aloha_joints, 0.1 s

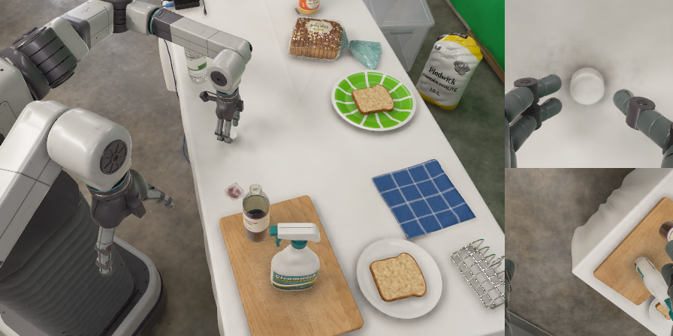R joints 110 11 -70 100 103 -110 3, 485 64 375, 0 0 -100, 0 100 0, 126, tips 0 -75 146, 12 74 147, -12 74 147. L joints -45 57 49 111 -111 87 96, 325 553 38, 0 0 -100, -17 98 0, 45, tips 0 30 144, 12 -31 146, -12 -32 146. Torso joints 198. Camera 843 -110 1046, -32 47 -82, 84 54 -2
[-0.777, 1.001, 0.854, 1.939, -1.935, 1.517, 1.668, 0.35, 0.000, 0.030, 0.144, 0.012, -0.031, 0.146, -0.012, -0.032, 0.146, 1.912, 0.185, -1.221, 1.742, 1.798, -1.911, 0.051, 1.00, 0.000, -0.075, 0.146, 0.012, 0.074, 0.147, -0.012, 0.074, 0.147, 0.198]

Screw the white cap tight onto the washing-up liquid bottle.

[-0.771, 1.005, 0.821, 1.922, -1.946, 1.487, 1.667, 0.35, 0.000, 0.034, 0.145, 0.012, -0.033, 0.147, -0.012, -0.033, 0.147, 1.912, 0.185, -1.221, 1.741, 1.798, -1.911, 0.051, 1.00, 0.000, -0.075, 0.146, 0.012, 0.074, 0.147, -0.012, 0.074, 0.147, 0.198]
